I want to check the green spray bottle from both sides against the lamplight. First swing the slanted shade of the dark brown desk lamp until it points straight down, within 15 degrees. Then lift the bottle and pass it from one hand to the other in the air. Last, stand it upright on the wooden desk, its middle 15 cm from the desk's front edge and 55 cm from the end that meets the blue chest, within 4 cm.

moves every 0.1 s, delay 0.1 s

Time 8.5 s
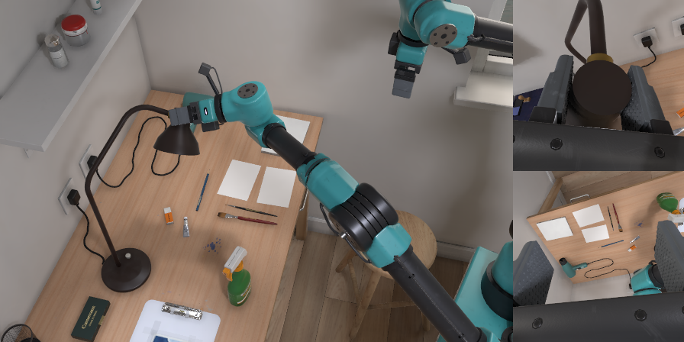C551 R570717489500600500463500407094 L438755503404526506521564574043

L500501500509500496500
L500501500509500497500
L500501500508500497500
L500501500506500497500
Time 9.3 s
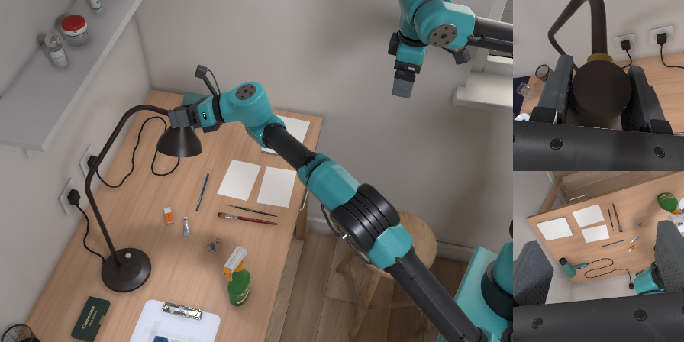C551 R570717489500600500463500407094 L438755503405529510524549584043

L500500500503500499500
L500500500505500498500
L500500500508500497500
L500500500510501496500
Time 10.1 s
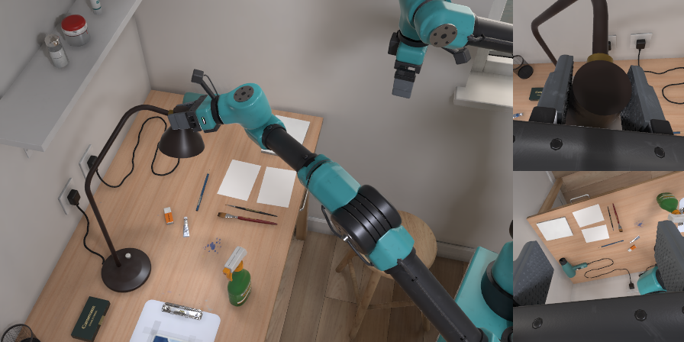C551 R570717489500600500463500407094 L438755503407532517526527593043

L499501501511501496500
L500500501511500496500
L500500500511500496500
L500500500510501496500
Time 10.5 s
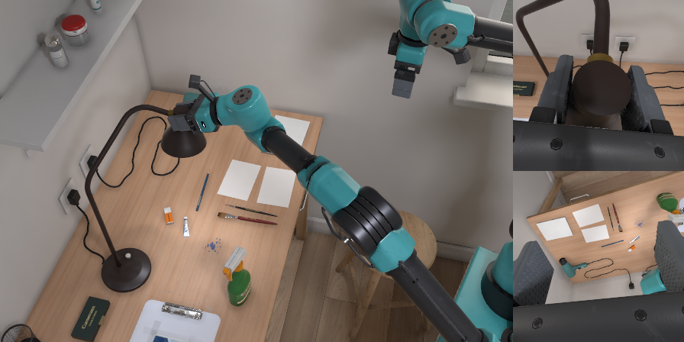C551 R570717489500600500463500407094 L438755503408533522527510596043

L499500500509501497500
L499500501506501497500
L499500501504501498500
hold
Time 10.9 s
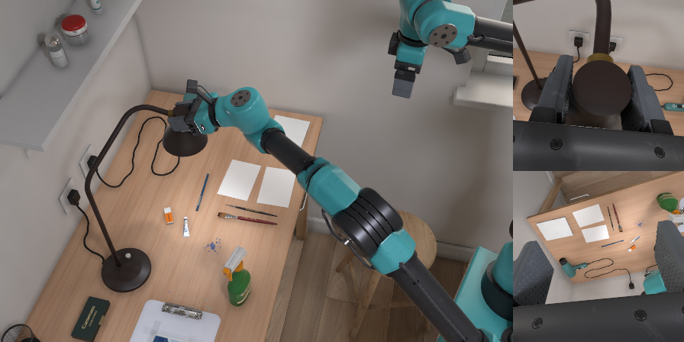C551 R570717489500600500463500407094 L438755504409534526527500596043

hold
L499500500500501500524
hold
hold
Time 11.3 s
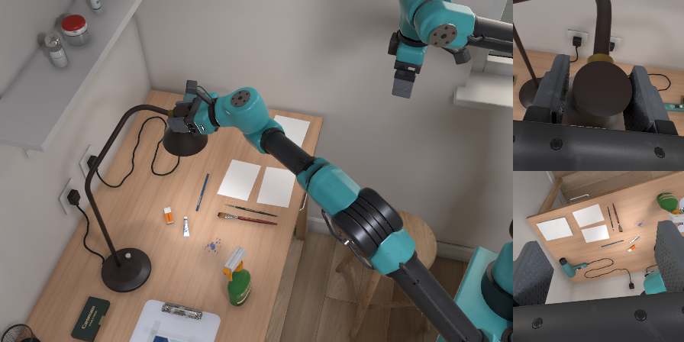C551 R570717489500600500463500407094 L438755503410534526528500596058

hold
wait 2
L501500500
L505499498
L509496496
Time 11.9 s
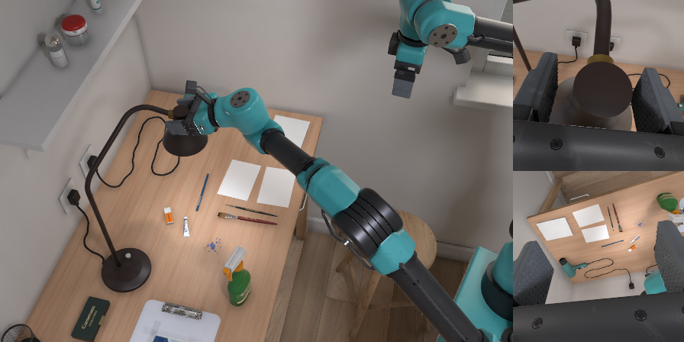C551 R570717489500600500463500407094 L438756503410534527528500596067

L515493493
L520492492
L522492492
L522492493
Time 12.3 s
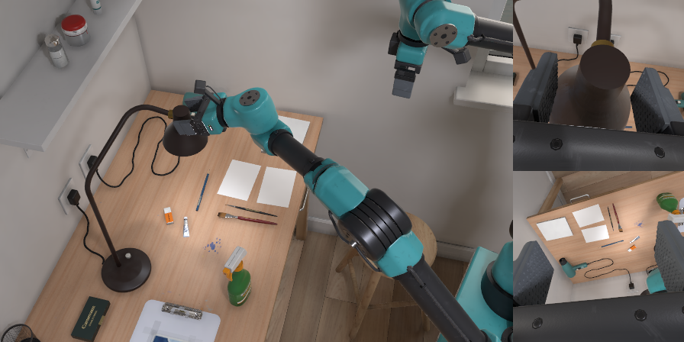C551 R570717489500600500463500407094 L445753501410534526528500596067

L518493494
L512496496
L506498498
hold
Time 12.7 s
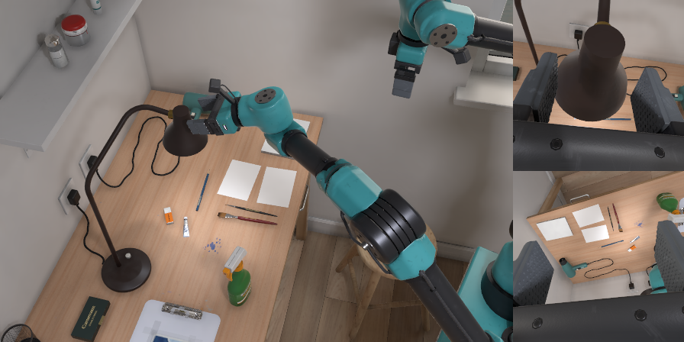C551 R570717489500600500463500407094 L452750499410534527528500596067

hold
hold
R500501500 L501500501
R499503500499499500500 L503500500500501499500
R497505499497499499500 L505501499498502499500
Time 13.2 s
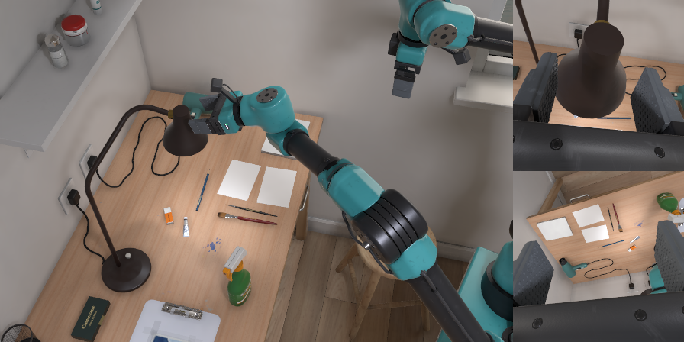C551 R570718489500600499464499407094 L453750499410534527529500596067

R496507498496499499500 L507501498497503499500
R495510498495499499500 L509501498496504499500
R494513497494498499500 L511500497496506498500
R491515495493498499500 L512503495494507497500
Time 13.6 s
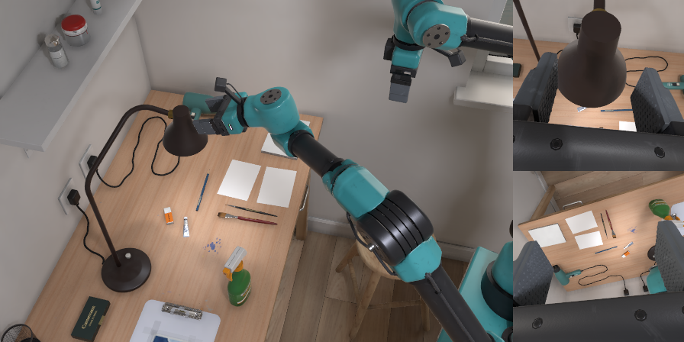C551 R568722488502600492465493406094 L457750498413538531535505594067

R490516493491499499500 L513504492493508497500
R489519494490499498500 L513507489492510497500
R489522495489498498500 L514508487491512496500
R488523495488499498500 L513509486490512496500
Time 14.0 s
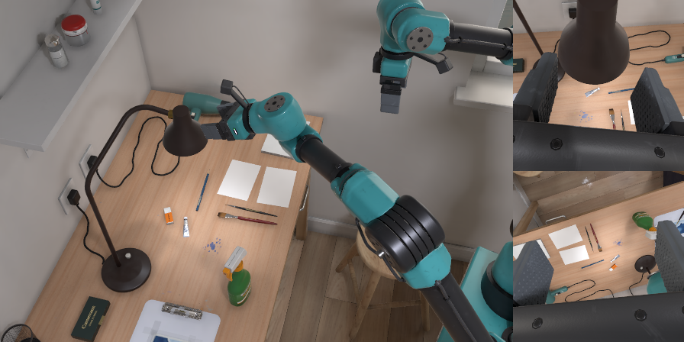C551 R563731485505597477467480408094 L463753493420546538549513586067

R489522496488500498500 L512510487489512496500
R488522495488500498500 L510511486489512496500
R488522494488501499500 L510512485489513496500
R487522494487502499500 L508514484489513495500
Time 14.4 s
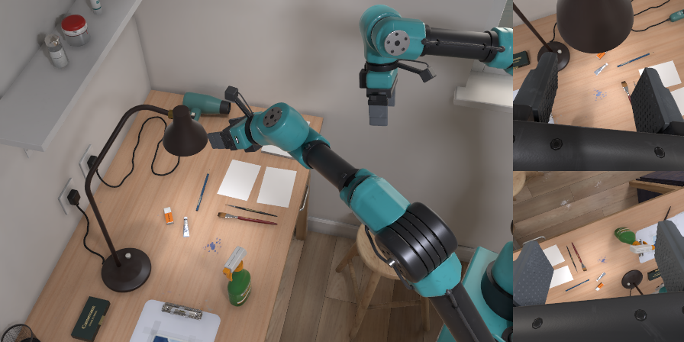C551 R558741482508591460466464413094 L468758487431558544566523572067

R488520494487502498500 L507514484489512495500
R488520493488502498500 L506515484489512496500
R488520492488503498500 L505516484489513496500
R487520492488504498500 L503517484489513495500
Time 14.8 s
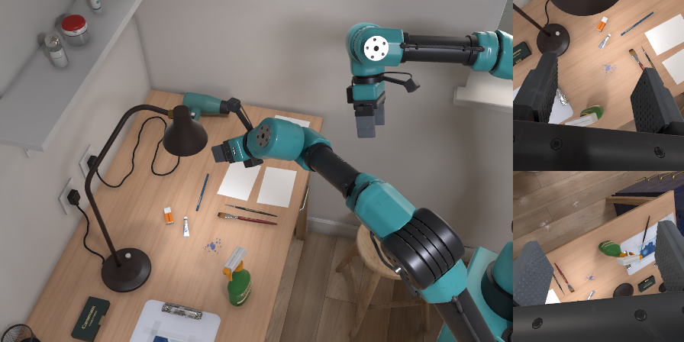C551 R553750479509581443461450423094 L471765480445569546580528554067

R488520493488504499500 L502517483488513495500
R489520493488505499500 L503517484489513496500
R488520495488505498500 L503518484489512496500
R487519496488506498500 L502519484489512496500
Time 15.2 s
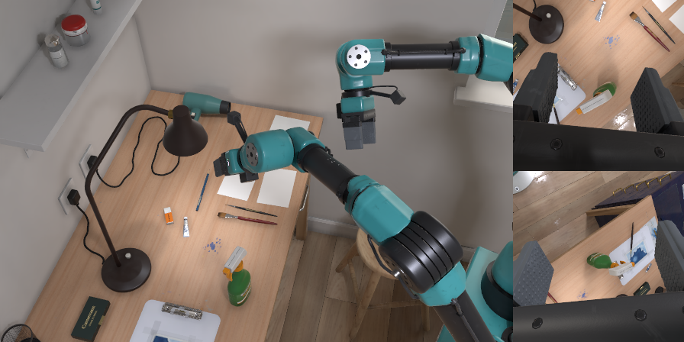C551 R547759476507569428455438436094 L473773473459580543590529532067

R487518498488506498500 L501519485490512496500
R487518497488507497500 L501520485490512496500
R486520496488508497500 L501521485490511496497
R487520495488508497500 L501521486490511496500
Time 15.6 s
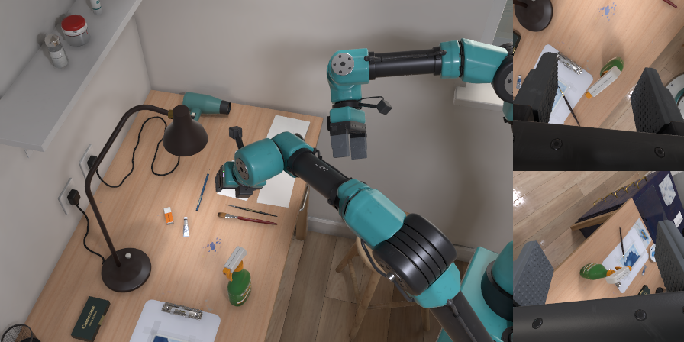C551 R542767474502555416445430453094 L474782466471588537596527511067

R487519496489508498500 L500521487491511496500
R487519497489508497500 L499520489491510497500
R487518498489509497500 L499519490491510497500
R487518498490510497500 L500520491492509497500
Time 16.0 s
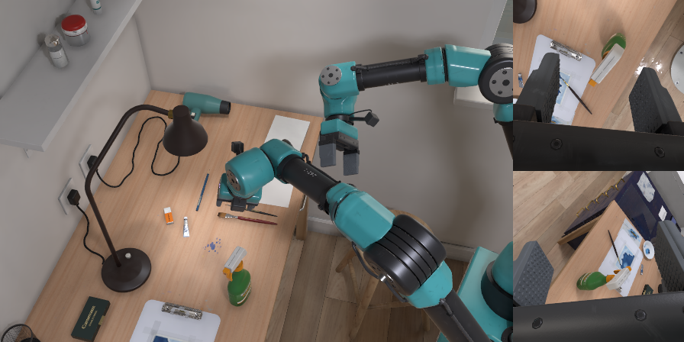C551 R536776473493540408437427473094 L474791461482594528597521492064

R487518498490510496500 L500521490492508497500
R487517499490510496500 L500521491493508497500
R487518499490510496500 L499520492494508498500
R487519499490510496500 L498521493493508498500
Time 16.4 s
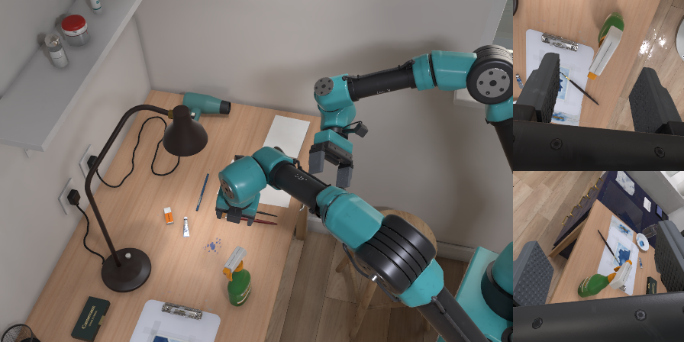C551 R530784472481526405430429495094 L474800457489597520596516478064

R487521499491511495500 L498521493493507497500
R487521500491511495500 L499519493495506498500
R487520500491512495500 L499518493495506498500
R487521501491512494500 L498520494495506498500
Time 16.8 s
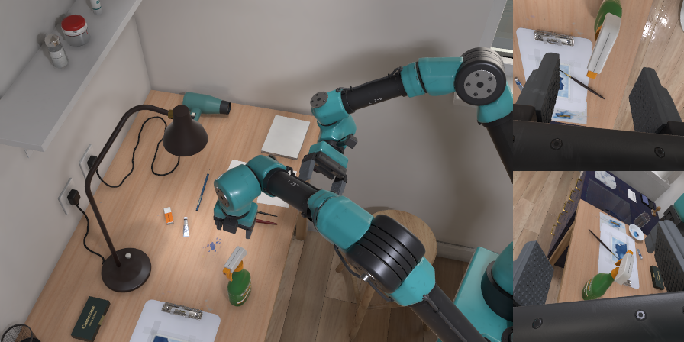C551 R524793471466515407425436517094 L473809454494599512594509467064

R487519501492512494500 L498519495496505498500
R487520502492512494500 L498518496496504499500
R488522502492512494500 L499518497496504499500
R488522503492513493500 L499518497497504499500
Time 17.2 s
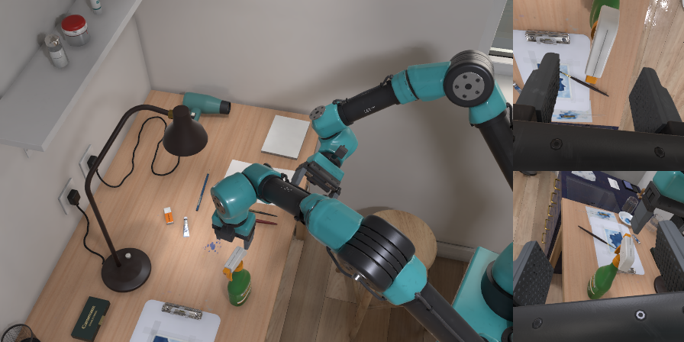C551 R519802472451508413425446538094 L473817452497600506591505460064

R488522503493513493500 L500518497497503499500
R487521504493512493500 L500518498497503499500
R487522504493512492500 L499518498498503499500
R488522504493513492500 L498517498
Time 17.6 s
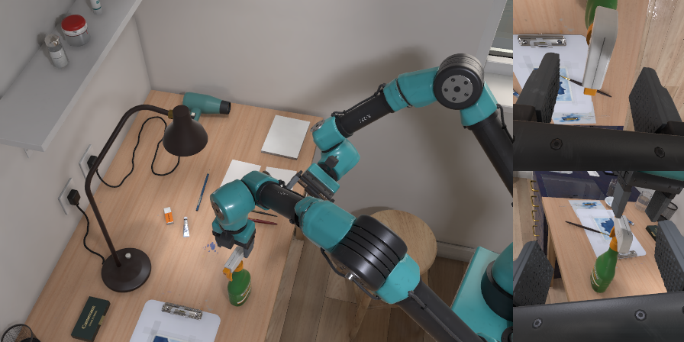C551 R513812473436506424428460557094 L472825451499600503589502455064

R490522503493513492500 L498515498499501500500
R489523504493513491500 L499516499498502500500
R488523504494512490500 L500516500
R488523504494512490500 L501515500
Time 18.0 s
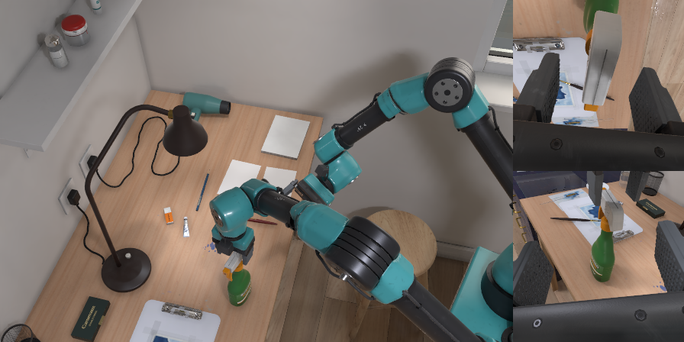C551 R508822474423509436436477573094 L472832451500600501588501453064

R489523504494512491500 L501514499
R490522504494511491500 L500513500499501499500
R492520504495510492500 L499512500
R494517504496509493500 L500509500500500500500
